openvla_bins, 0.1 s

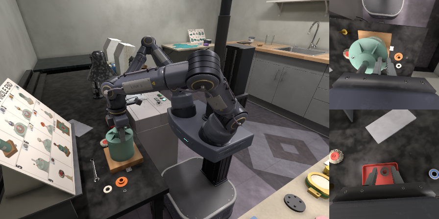R -337 35 1062, -47 86 19, -48 -43 76, 40. L -178 116 709, 0 87 49, 47 43 -77, 13. Base. Camera 1366, 0 -87 -49

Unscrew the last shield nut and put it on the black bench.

128 128 128 128 128 128 92 128 128 128 128 128 127 0 128 128 128
